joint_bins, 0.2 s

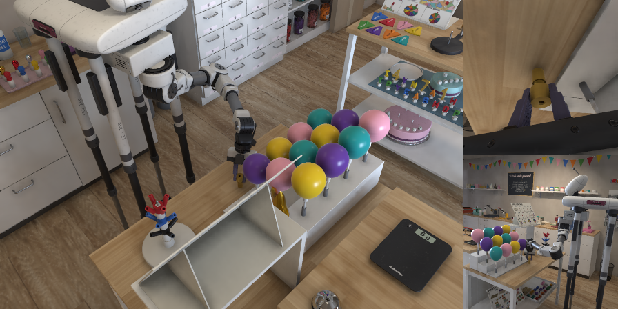R joints -100 70 109 134 104 70 34, 556 56 817, 15 -39 -91, 93 37 0, 27. Torso joints 686. Base. Camera 1250 -767 2004, -47 54 -70, 78 63 -5

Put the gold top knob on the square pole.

130 133 117 133 118 133 123 1 128 128 128 128
